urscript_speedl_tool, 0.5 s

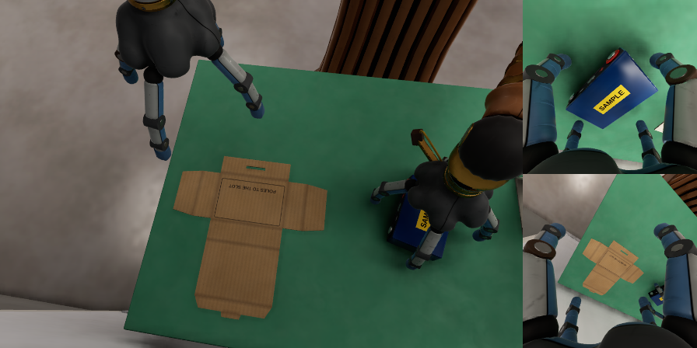R -126 444 324, 0 100 0, 95 0 -32, 195, tips 0 -110 179, 109 0 179, 0 109 179, -109 0 179. L 307 670 178, 9 99 -4, 41 0 91, 183, tips 0 102 180, 100 0 180, 0 -101 180, -100 0 180. Base. Camera 708, -3 93 38, 100 3 0

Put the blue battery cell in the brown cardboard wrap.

speedl(in_tool([0.000, 0.000, 0.000, 0.00, 0.00, 0.00]), a=5) # right
rq_move(0) # right
set_thumb([0.000, 0.000, 0.000]) # right
set_index([0.000, 0.000, 0.000]) # right
set_middle([0.000, 0.000, 0.000]) # right
set_ring([0.000, 0.000, 0.000]) # right
speedl(in_tool([0.000, 0.005, 0.025, 0.00, 0.18, 0.01]), a=5) # left
rq_move(28) # left
set_thumb([0.000, -0.012, 0.001]) # left
set_index([-0.012, 0.000, 0.001]) # left
set_middle([0.000, 0.011, 0.001]) # left
set_ring([0.012, 0.000, 0.001]) # left
set_base([0.000, 0.000, 0.000])
